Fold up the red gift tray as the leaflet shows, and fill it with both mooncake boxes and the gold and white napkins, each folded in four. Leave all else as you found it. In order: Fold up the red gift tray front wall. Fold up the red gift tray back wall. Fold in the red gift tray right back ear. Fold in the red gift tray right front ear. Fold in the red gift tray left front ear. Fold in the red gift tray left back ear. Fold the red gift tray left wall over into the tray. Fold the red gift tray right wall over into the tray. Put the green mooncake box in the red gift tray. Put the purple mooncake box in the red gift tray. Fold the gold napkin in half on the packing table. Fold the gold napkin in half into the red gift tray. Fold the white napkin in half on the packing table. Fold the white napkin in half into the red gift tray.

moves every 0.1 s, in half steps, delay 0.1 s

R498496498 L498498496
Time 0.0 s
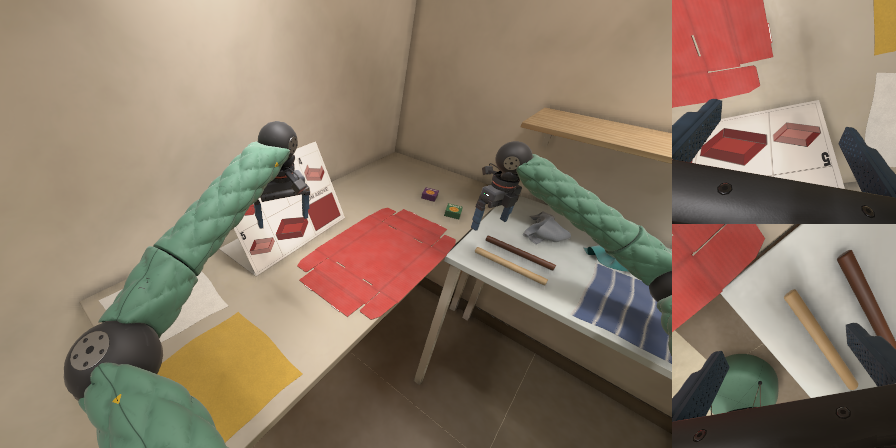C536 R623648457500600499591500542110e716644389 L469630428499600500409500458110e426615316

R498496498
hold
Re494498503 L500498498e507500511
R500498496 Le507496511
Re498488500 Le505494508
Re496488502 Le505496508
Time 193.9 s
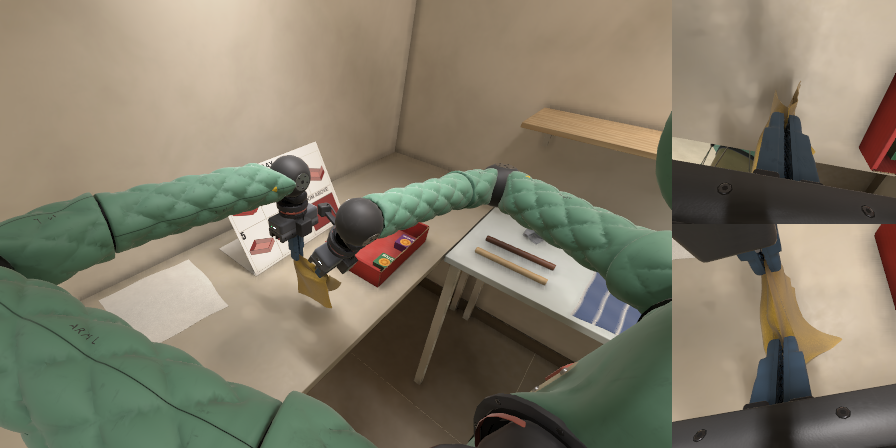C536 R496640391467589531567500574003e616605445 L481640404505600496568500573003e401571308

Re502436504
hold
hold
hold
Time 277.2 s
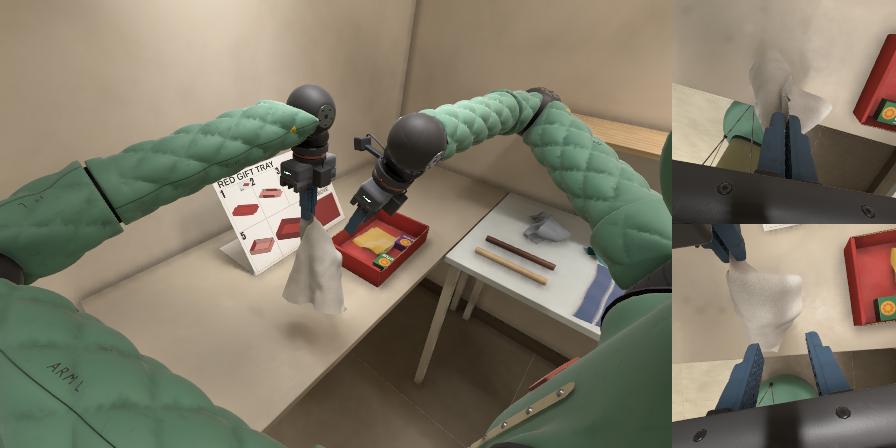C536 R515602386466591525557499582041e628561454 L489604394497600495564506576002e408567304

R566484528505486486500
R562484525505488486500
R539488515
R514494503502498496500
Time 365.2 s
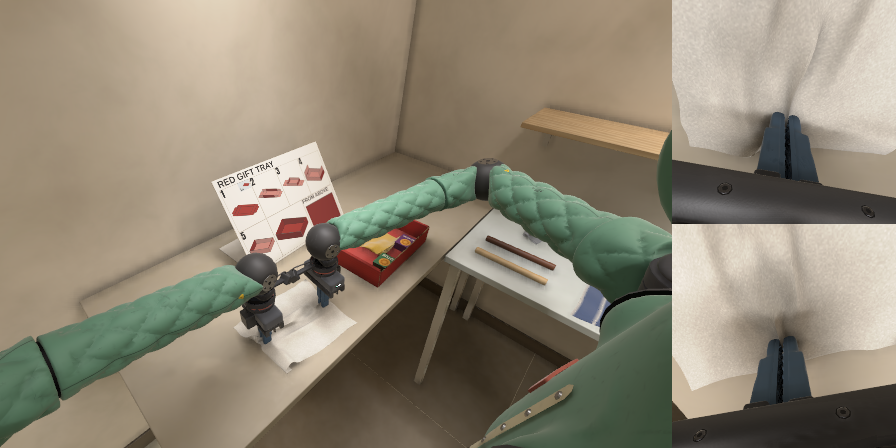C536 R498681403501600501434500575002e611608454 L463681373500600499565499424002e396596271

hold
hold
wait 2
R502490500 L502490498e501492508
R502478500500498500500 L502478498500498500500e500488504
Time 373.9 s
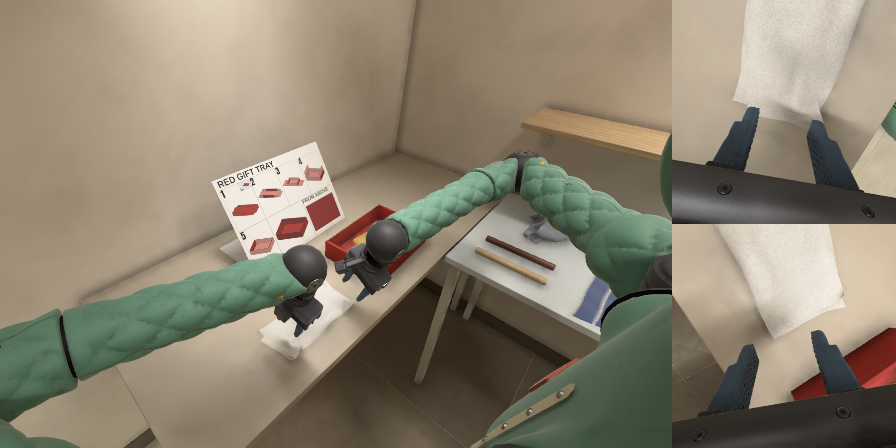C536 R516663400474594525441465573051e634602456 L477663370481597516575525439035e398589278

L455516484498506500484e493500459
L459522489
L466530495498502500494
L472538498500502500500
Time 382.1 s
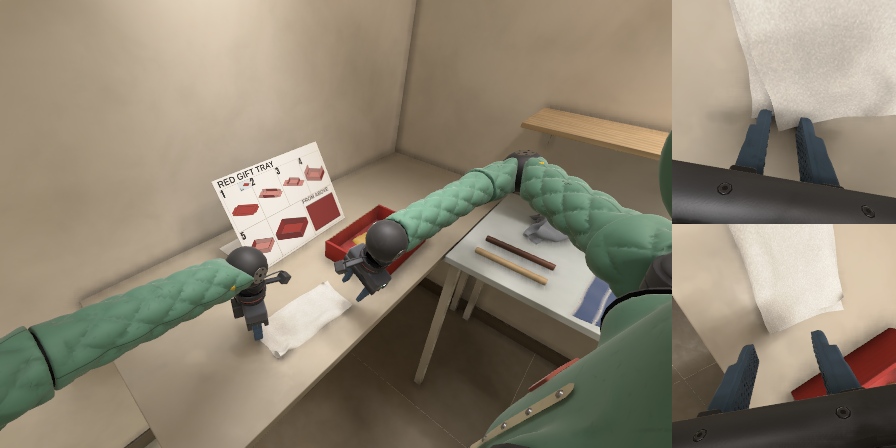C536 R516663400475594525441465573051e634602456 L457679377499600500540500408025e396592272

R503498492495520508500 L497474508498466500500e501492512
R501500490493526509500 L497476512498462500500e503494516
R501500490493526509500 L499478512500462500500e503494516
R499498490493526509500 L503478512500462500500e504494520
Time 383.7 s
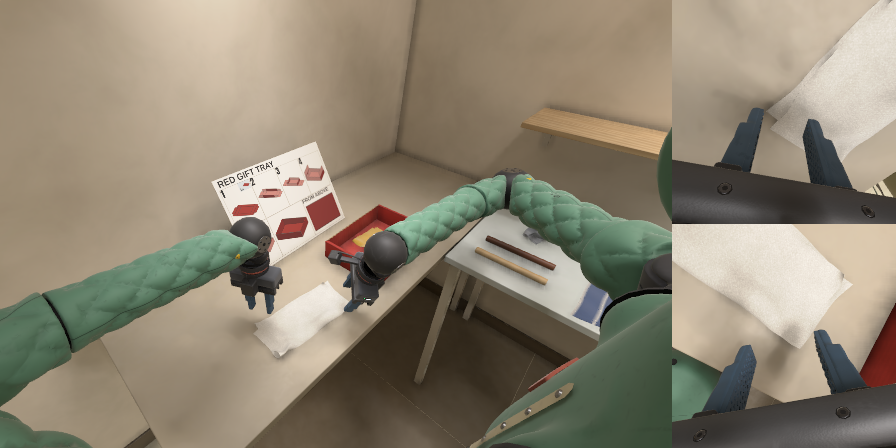C536 R513664393470592526497472596059e629614454 L459668386501600497596498473042e398589280

hold
R502498498 L502498500500500500500
R502498498500500500505
hold
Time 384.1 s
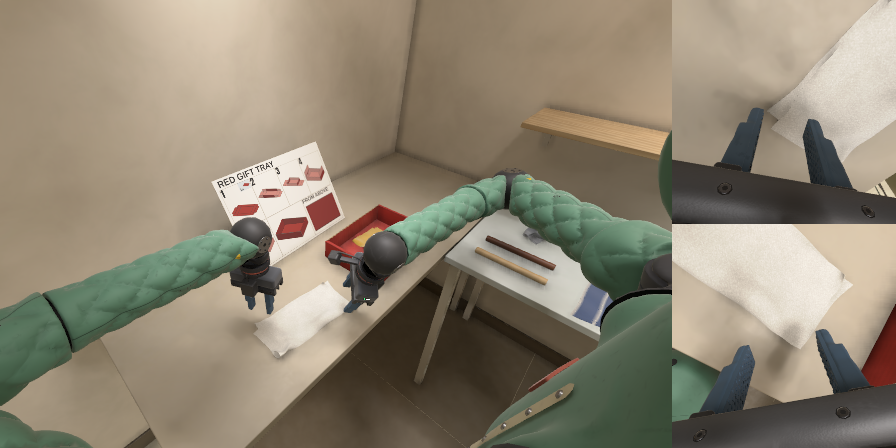C536 R513664393470592526497472596059e629615454 L459668386501600497596498472039e398589280

hold
R495498494498510504500 L506498504500486500503
R489500489493520507500 L511498511500470500505e506500525
R483502487491526509500e480522496 L517498513498462500500e508502531
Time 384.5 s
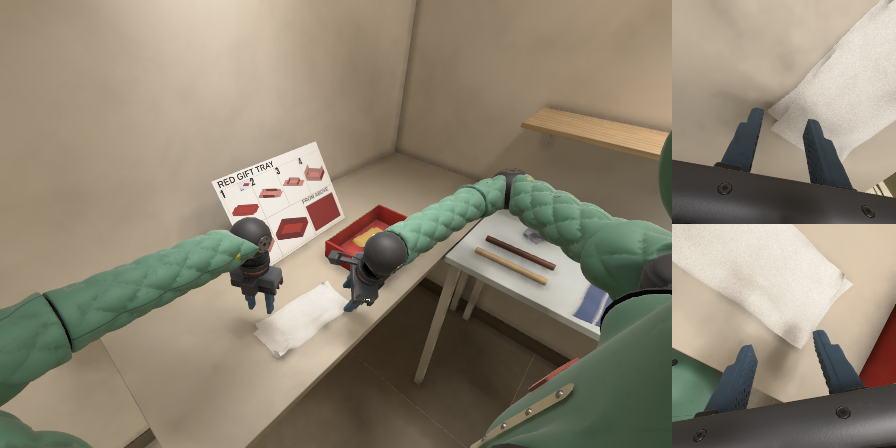C536 R512664393470592526499472596054e629615454 L460668386501600497597498475039e398589280

R483502489493526509500 L517496513498462502508
R481500488493526509505 L519494514500462502500
R481504486493526509500 L521498512500460500500
R479502488493526509500 L521496512498462500500
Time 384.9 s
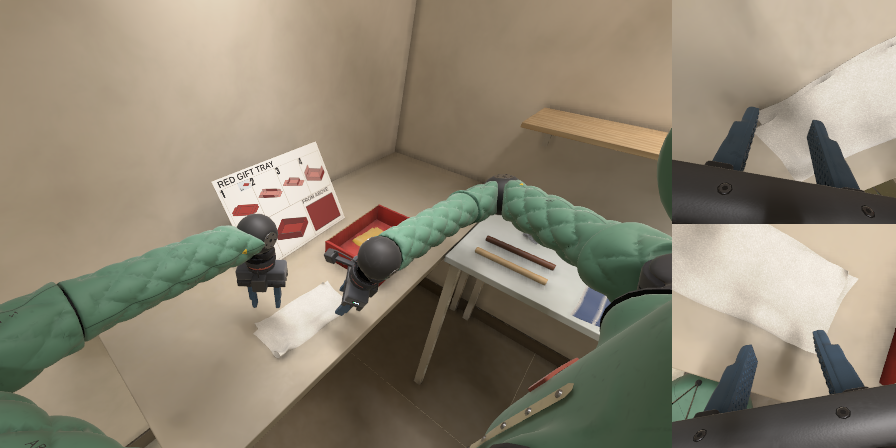C536 R508665391469591527519478596054e624620453 L463668390502600496600498503047e399589285

R479502486493526509500 L521498512498462500504
R477502486493526509500 L525498512500462500500
R475502488493526509500 L527498512500462500503
R473502488493526509500 L527496512500462500500e513504535
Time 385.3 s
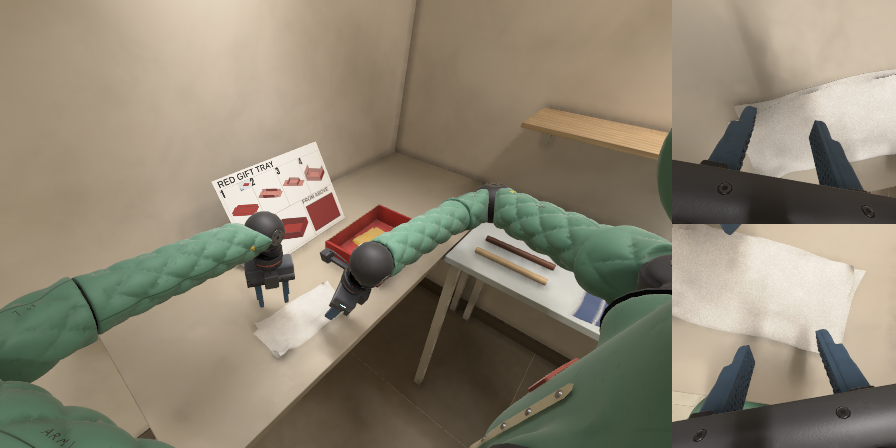C536 R504666388468591528538485591059e618626451 L467668392503600496595498530051e401590289

R475502488493526509500 L527496512498462500500
R475502486493526509500e471524490 L529496512498462500500
R473504486493526509500 L533496513498462502504
R471502488493526509500 L533496513500462502500
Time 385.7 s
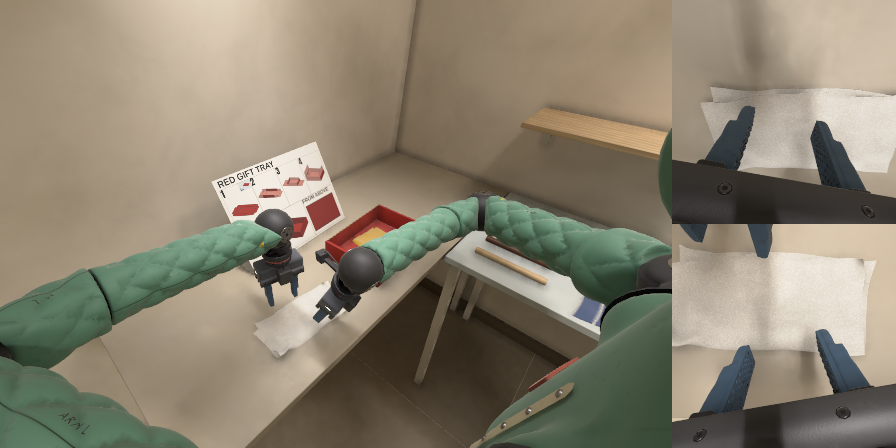C536 R498667386468590529555493583059e612631448 L473668395504600496584499555054e402590294

R473502488493524509500 L531496513500464500500
R483500493496514506500 L521498508500478500500
hold
hold
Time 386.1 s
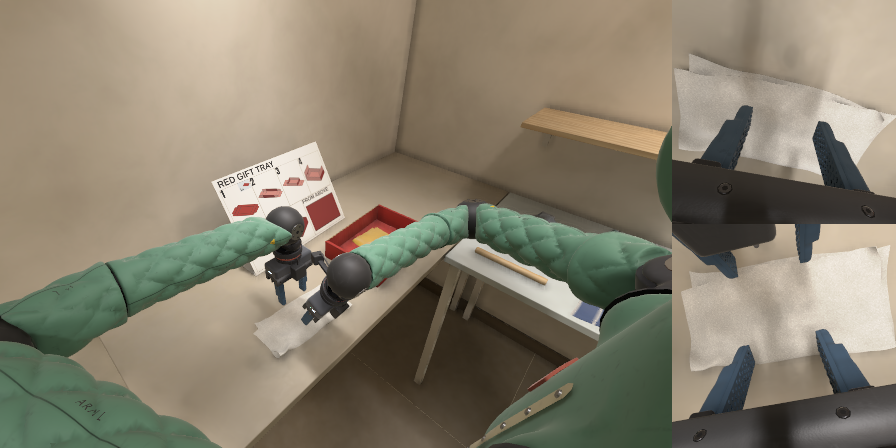C536 R492668384468590530567499574059e606636446 L478668398505600496569499573058e404591298

L502496498500500500500
hold
hold
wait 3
Re502486506
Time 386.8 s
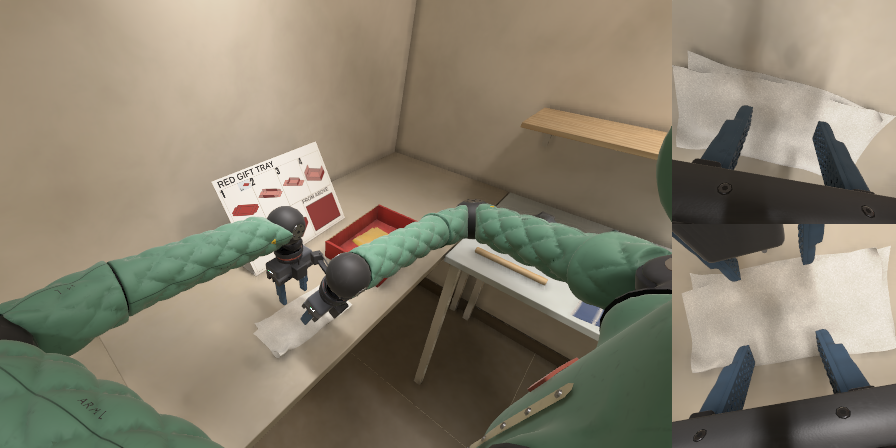C536 R492668384468590530567499574059e606636446 L478668398505600496568500573058e404591299

Re499462514
Re493444517
Re494440520
Re493438517
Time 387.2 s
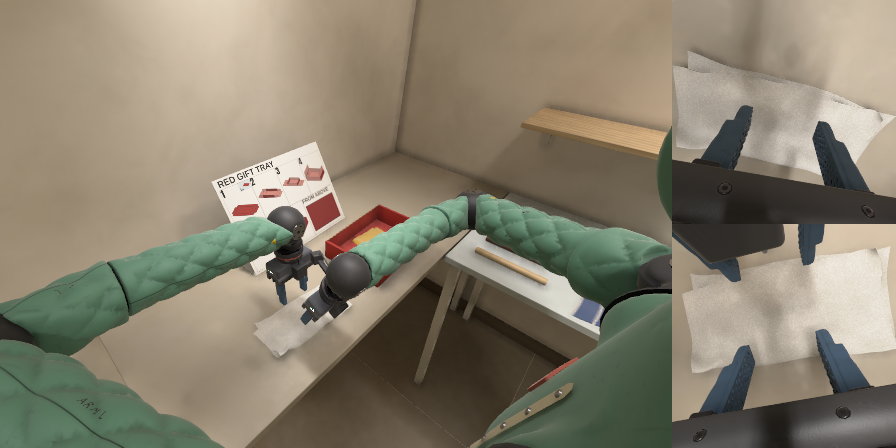C536 R492668384467589531567499574059e605629448 L479668398505600496568500573058e404591299

Re493436515
Re491436513
Re493458507
hold
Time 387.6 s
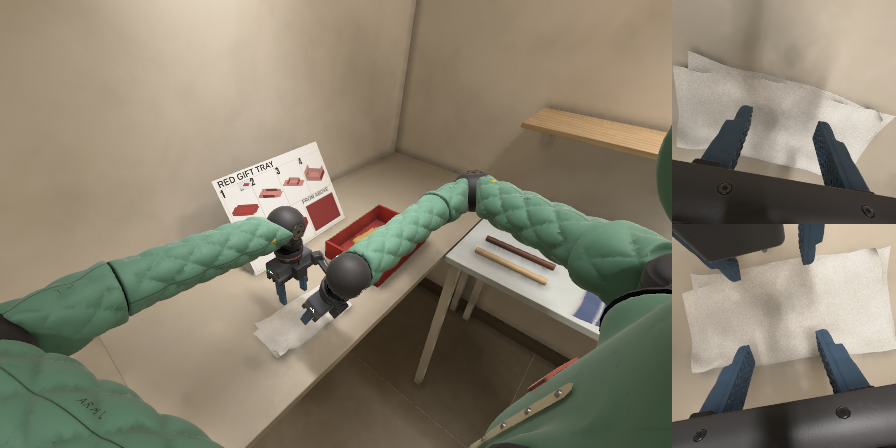C536 R492668384467589531567499574059e602616451 L478668398505600496568500573058e404591299

hold
hold
R502518498 L502518498
R500540498 L500540496
R500550498e504530494 L500552494
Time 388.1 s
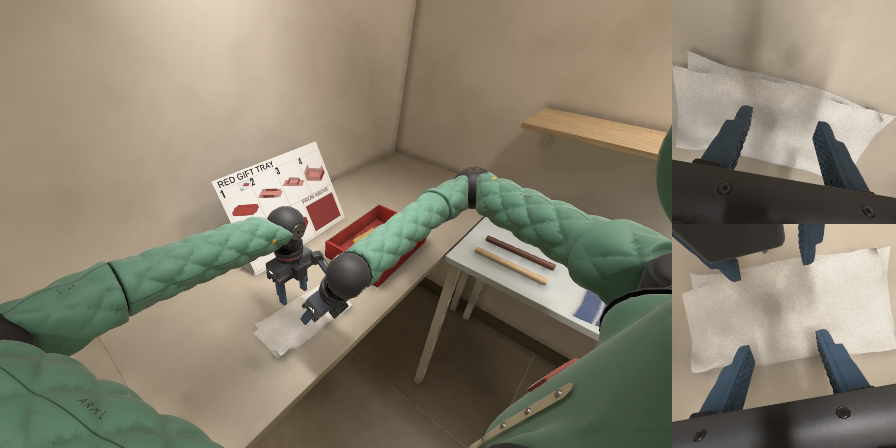C536 R492669384467590530567499574059e602614452 L479669398505600496568499573058e404592299

R500542498e504522496 L502544498
R502530498e504518496 L502532498
R504522498e504518496 L502520498
R502510498e502510498 L502510498
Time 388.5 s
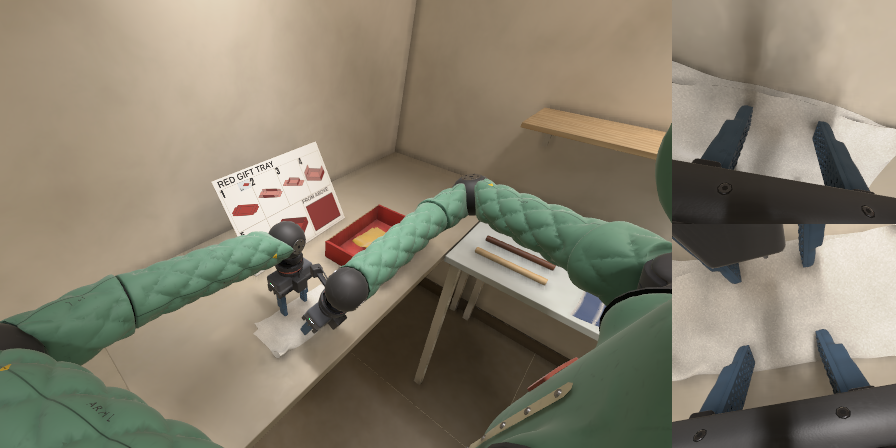C536 R492679384468590530567499574059e602619451 L478679397505600496569500573058e405597299

R500504498 L502504500
hold
hold
R502500500500502500490 L502500500500500500492
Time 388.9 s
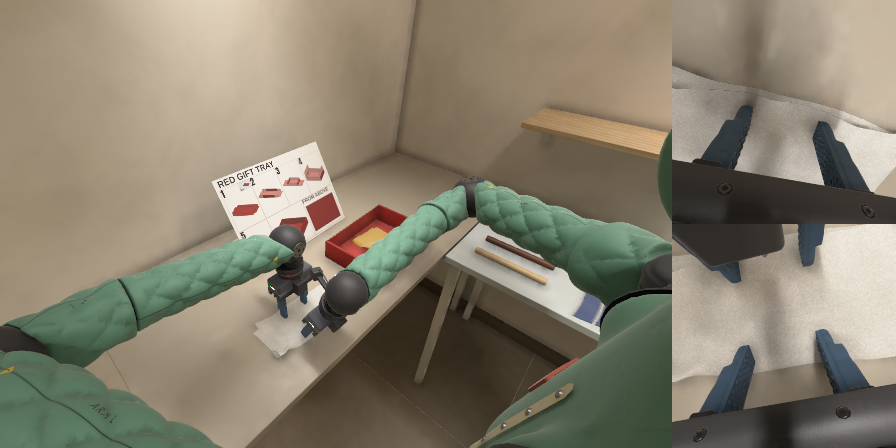C536 R492680384467589530567500574059e603620450 L478680397504600496568500573058e405598299

R502500500500502500490
R502500500500500500490
hold
hold
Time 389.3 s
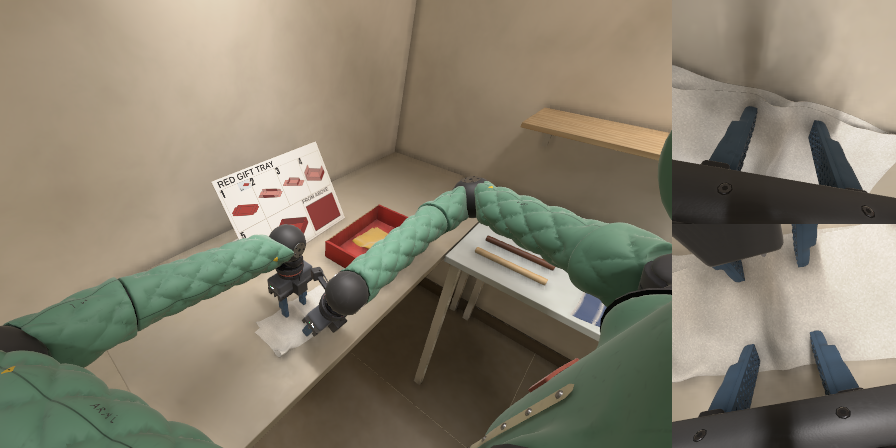C536 R492680384467589530568500574049e603620450 L478680397504600496568500573050e405598299

R502500500500500500494 L502500498500500500493
hold
hold
hold
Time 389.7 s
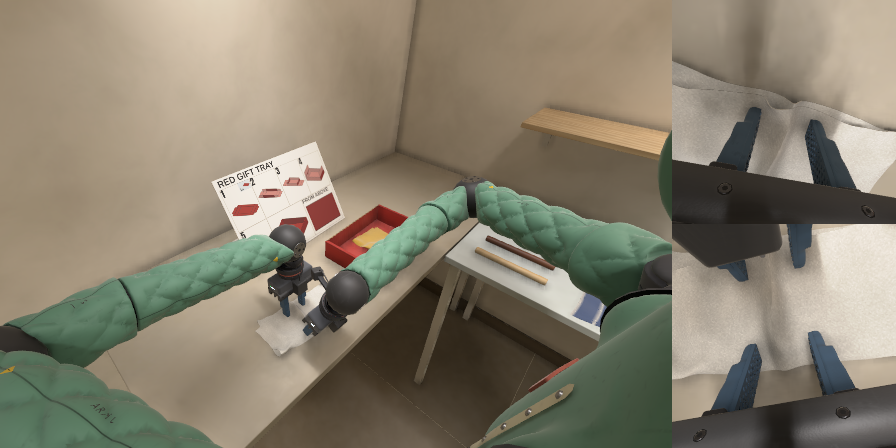C536 R492680384467589530568500574043e603620450 L478680397504600496568500573043e405598299

R502500498500500500493 L502500498500500500492
hold
hold
hold
R500500498500500500492 L502500498500500500493
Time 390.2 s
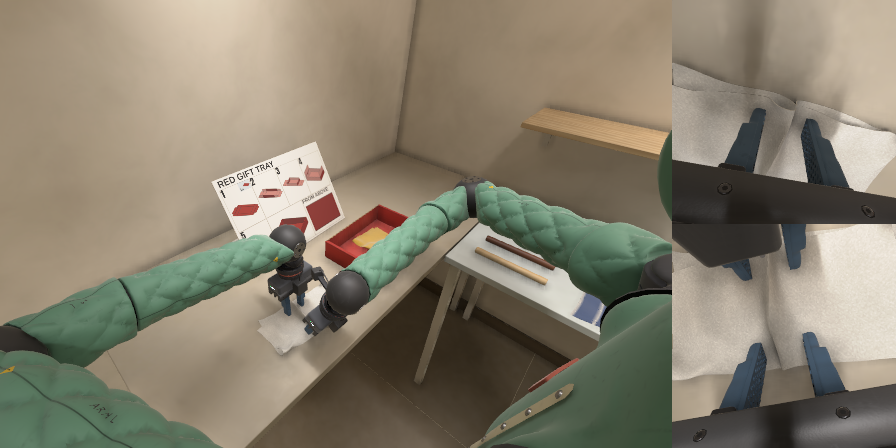C536 R492680384467589530568500574036e603620450 L478680397504600496569500573035e405598299

hold
hold
R502500500
R502500500500500500493 L500500500500500498493
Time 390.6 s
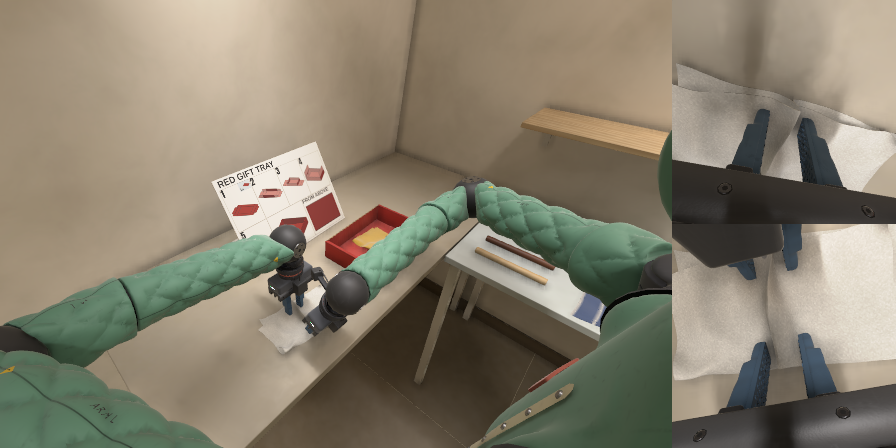C536 R492680384467589530567500574028e603620450 L479680397504600496569500573028e405598299

hold
L502500498500500500500
L502500498
R502500498500500500492 L502500500500500500492
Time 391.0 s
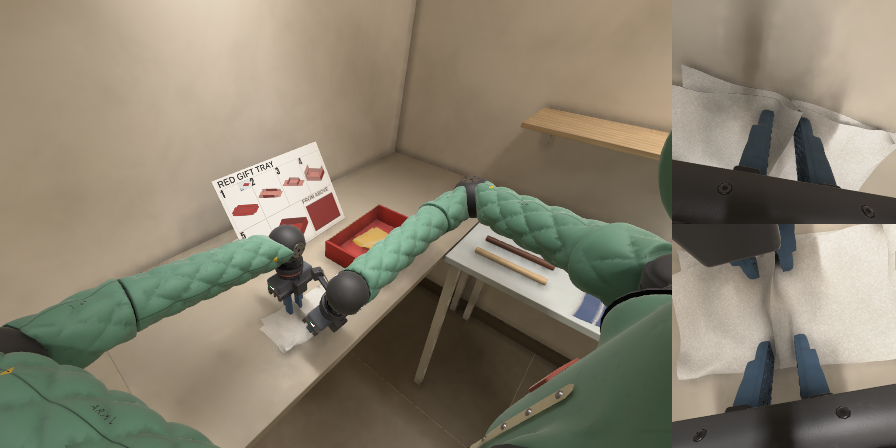C536 R492680384467589530567500574021e603620450 L478680397505600496569499573021e405598299

hold
hold
hold
R502500500500500498495 L502500498500500500495
hold
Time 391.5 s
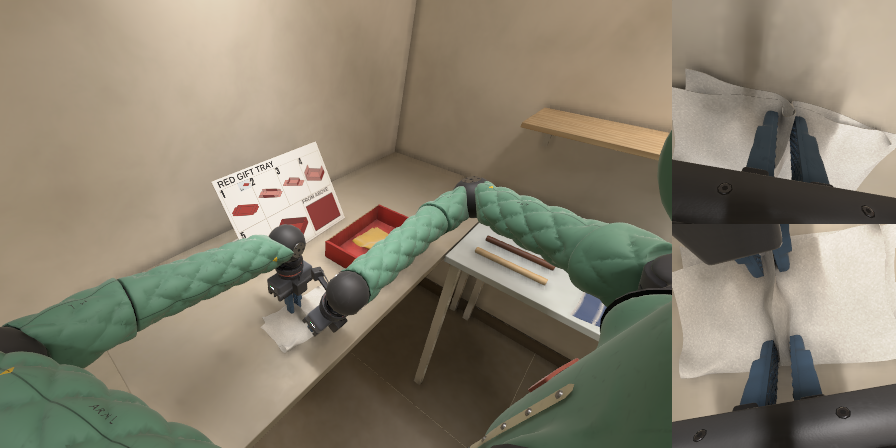C536 R492680384467589530567500574013e603620450 L478680397505600496569499573013e405598299

hold
hold
R502500498500502500495 L502500498500500500495
hold
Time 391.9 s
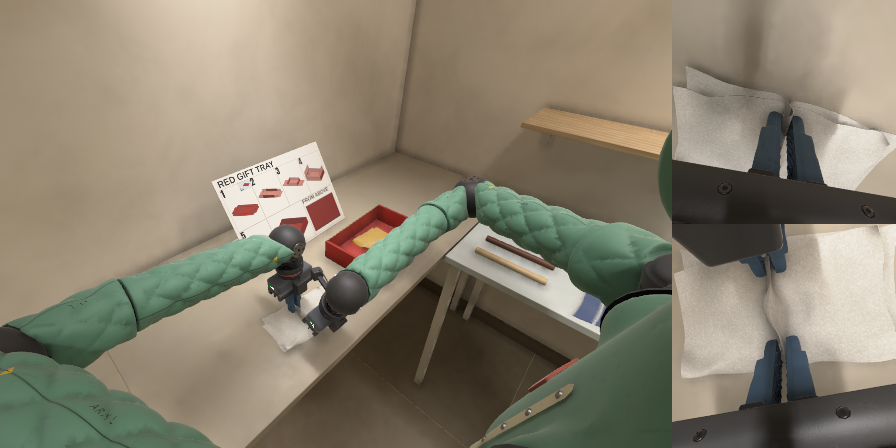C536 R492680384467589530567500574007e603620450 L478680397505600496569499573008e405598299

R502500498500500500500
hold
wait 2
R502496498 L500496500
R502490498 L500490500
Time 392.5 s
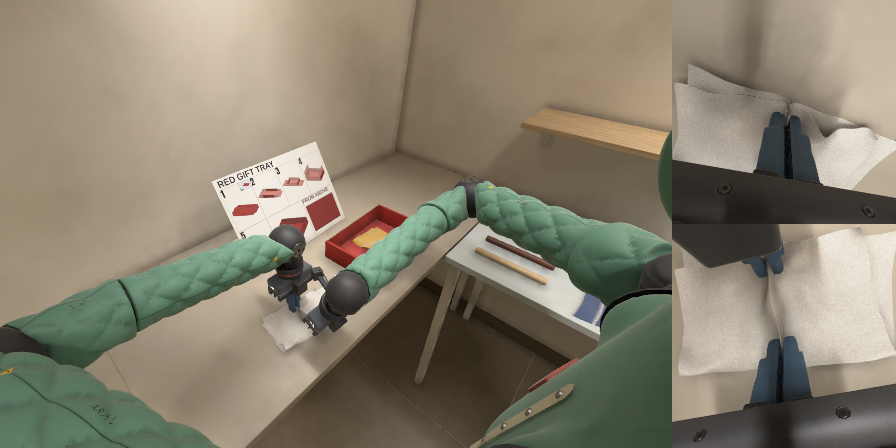C536 R492680384467589531568500574003e603620450 L479680397505600496569499573003e405598299

R502482498 L500482500
R502474498 L502474498e502486506
R502466498 L502464498
R502458498e496476504 L502458498
